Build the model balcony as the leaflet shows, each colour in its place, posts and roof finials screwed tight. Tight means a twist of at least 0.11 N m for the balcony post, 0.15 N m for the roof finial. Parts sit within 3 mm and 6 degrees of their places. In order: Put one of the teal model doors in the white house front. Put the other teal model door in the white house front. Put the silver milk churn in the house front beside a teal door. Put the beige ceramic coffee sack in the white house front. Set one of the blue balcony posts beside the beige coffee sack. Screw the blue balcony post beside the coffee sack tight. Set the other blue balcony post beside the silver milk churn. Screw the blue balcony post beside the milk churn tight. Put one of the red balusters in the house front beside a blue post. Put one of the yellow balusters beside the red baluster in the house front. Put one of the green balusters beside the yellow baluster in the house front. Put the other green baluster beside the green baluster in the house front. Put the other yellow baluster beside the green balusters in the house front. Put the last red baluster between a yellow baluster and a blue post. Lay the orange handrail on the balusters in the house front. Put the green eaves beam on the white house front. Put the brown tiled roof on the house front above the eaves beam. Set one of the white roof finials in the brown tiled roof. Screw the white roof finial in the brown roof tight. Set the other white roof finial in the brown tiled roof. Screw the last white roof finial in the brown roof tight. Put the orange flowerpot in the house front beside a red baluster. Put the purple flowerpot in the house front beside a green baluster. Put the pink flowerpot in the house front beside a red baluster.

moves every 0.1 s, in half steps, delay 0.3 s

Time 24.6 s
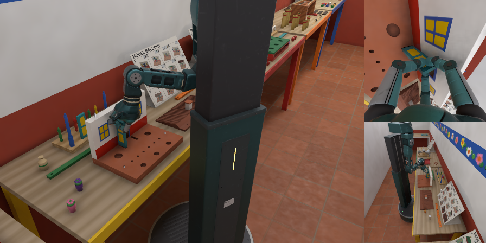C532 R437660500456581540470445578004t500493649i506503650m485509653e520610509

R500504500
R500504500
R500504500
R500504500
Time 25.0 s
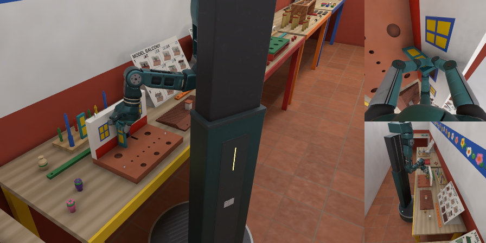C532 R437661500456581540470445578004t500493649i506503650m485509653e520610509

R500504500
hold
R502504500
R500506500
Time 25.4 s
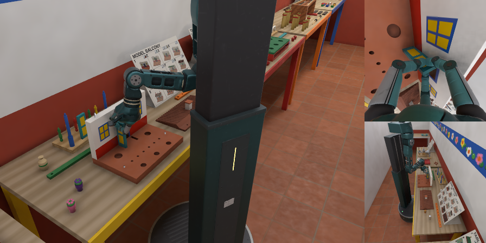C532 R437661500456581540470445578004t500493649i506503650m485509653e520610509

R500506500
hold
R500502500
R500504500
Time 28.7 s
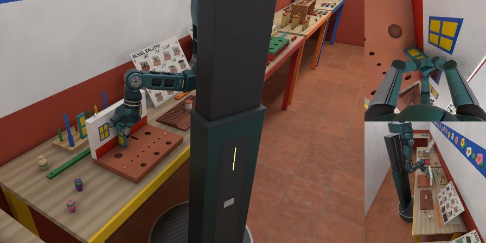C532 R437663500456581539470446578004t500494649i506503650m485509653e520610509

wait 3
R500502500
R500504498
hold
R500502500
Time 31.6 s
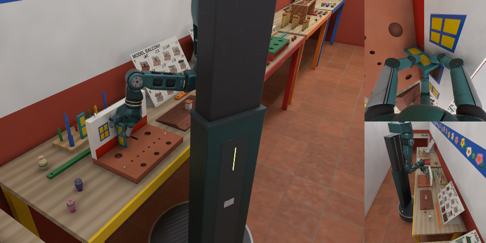C532 R438663500456581539470446578025t500479653i518510653m482510653e521610509

R518454482498514500500
R515450486494524501500t500498500i502501500m498501500
R503446492492532503500t500493500i506504500m494503500
R494444497494534503500
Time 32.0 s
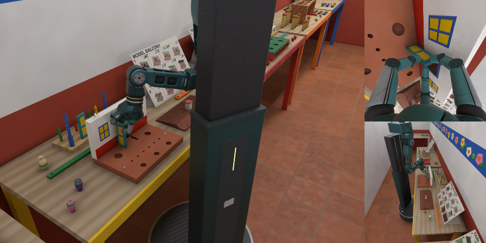C532 R441658497457581540472446579024t500479653i518510653m482510653e522610510

R482446504494534505500
R473450511495534507500
R464454520495534507500
R456458524497532506500
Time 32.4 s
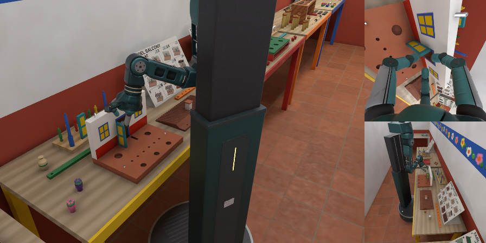C532 R442646496465582545490449586034t500474653i522513653m478513652e518610509

R449466529497532506500
R445472532496534504500
R441478532496534504500
R437484530496534504500
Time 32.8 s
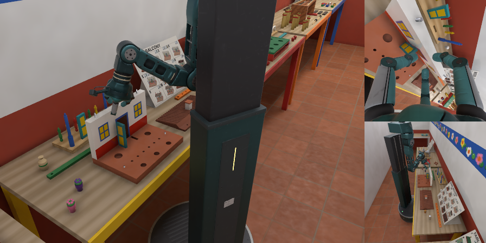C532 R435636499473583549515453587038t500472653i524514653m476514653e508610505

R433494531496534502500
R431502533496534500500
R431508533496532500500
R431510535494532501500
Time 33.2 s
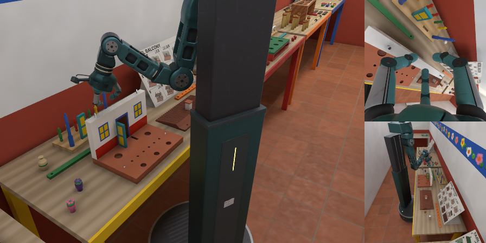C532 R424631505482583552535456583038t500472653i524514653m476514653e494608503

R433516535494532499500
R435522533494532499500
R440528528496530498500
R448534523496528498500
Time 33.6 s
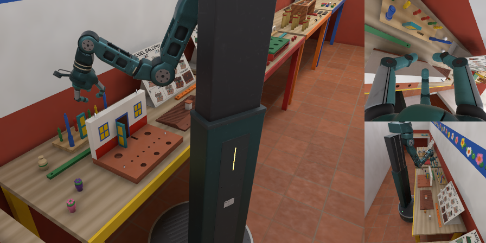C532 R408632514498586552558459571038t500472653i524514653m476514653e479603503

R456538518498526498500
R465542516498524498500
R477546508500520496500
R484550504500516496500
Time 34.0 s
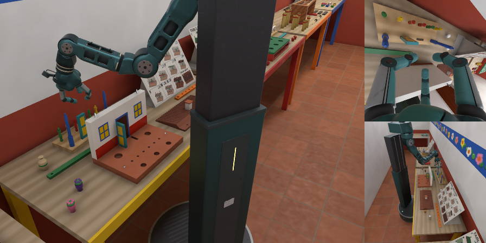C532 R395638520512587547572459556038t500472653i524514653m476514653e465596505

R492548499500510498500
R498544496502506500500
R502536496
R500524498
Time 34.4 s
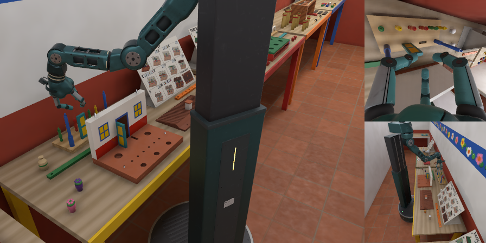C532 R389648522523587544579457544038t500472653i524514653m476514653e456589506

R500512500
hold
hold
hold
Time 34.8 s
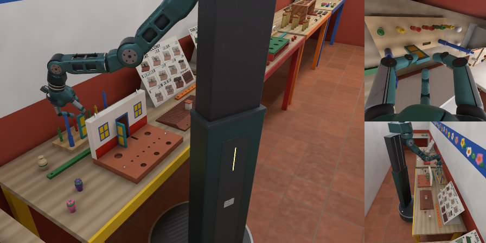C532 R389656522525586545580456541038t500472653i524514653m476514653e454587505

R502502500
R500508498
R500512498
R500510498
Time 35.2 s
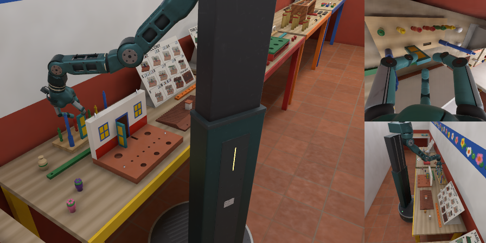C532 R389657522524586544580456542038t500472653i524514653m476514653e454587505

R500512500498500500500
R500512500
R500510500
R500510500500500502500
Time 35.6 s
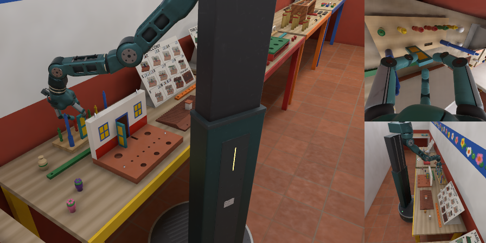C532 R389659521524586544580456542038t500472653i524514653m476514653e454587505

R500510502
R502512502
R500510502
R500510500
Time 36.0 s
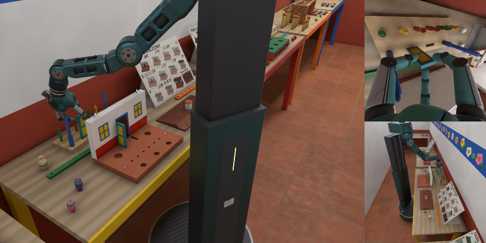C532 R389661522524587544580457542038t500472653i524514653m476514653e453586505

R500508500
R500504500
hold
hold
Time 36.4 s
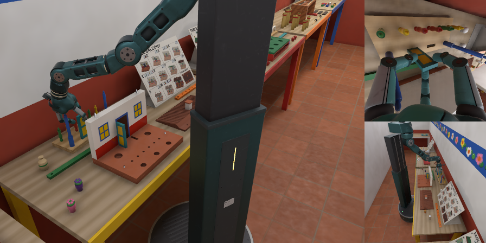C532 R389664522524587544580457542038t500472653i524514653m476514653e452586505

hold
Rt500506500i495497500m505497500
hold
Rt500506500i495497500
Rt500506500i495497500m505497500
Rt500506500i495497500m505497500
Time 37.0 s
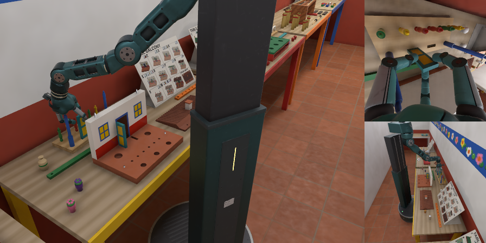C532 R389664522524587544580457542036t500474653i523513653m477513653e452586505

Rt500506500i495497500m505497500
Rt500506500i495497500m505497500
Rt500506500i495497500m505497500
Rt500501499i494497499m501500499
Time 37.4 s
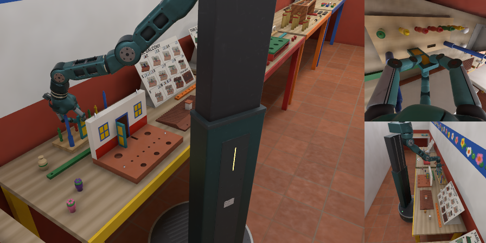C532 R389664522524587544580457542019t500483653i516509653m484509653e452586505

Ri494496499
Rt500499499i493496499
Ri496498499
Rt500507497i491495494m511494495
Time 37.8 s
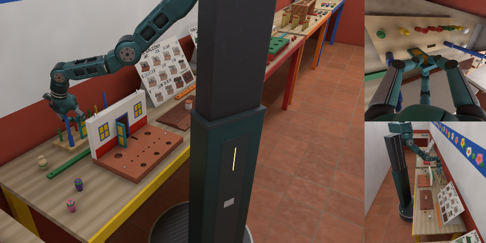C532 R389664522524587544580457542013t500487653i511507653m485509654e452586505

Rt500514493i483490487m520488489
Rt500518490i477487482m526485483
hold
hold
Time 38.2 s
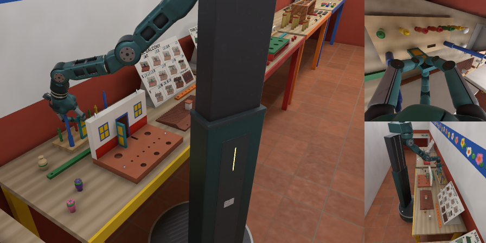C532 R389664522524587544580457542010t500487652i508505653m484509653e452586505

R500496500
R500492500
R500490500
R500490500
R500488500
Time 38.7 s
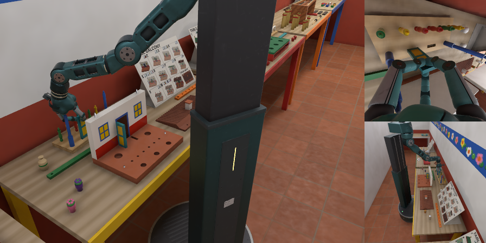C532 R389664522524587544580457542004t500493649i506503651m485509652e452586505

R500488500
R500488500
R500488500
R500488500
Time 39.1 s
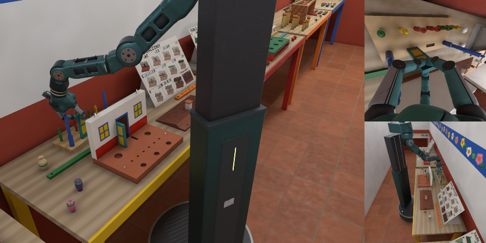C532 R389662522524587544580457542004t500493649i506503651m485509653e453587505

R500488500
hold
hold
hold
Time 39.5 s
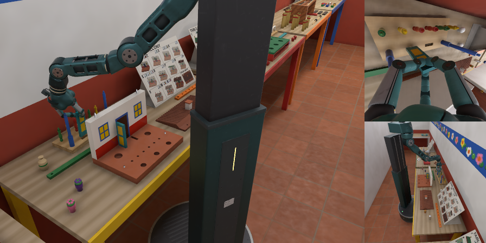C532 R389659522524587544580457542004t500493649i506503651m485509653e454587505

R498490500
R498482500
R500474500
R504466502498498502500
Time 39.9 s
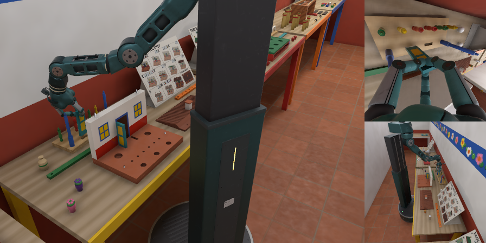C532 R389658522524587544580457542004t500493649i506503651m485509653e454588505

R506458501498496504500
R512454501501494506500
R518448498505490506500
R524446496509486505500
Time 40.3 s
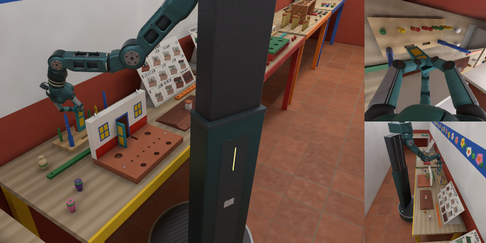C532 R389652522522587543580458543004t500493649i506503651m485509653e456589506

R531442491513482505500
R541442486517480504500
R548444481520478504500
R552448475522478502500
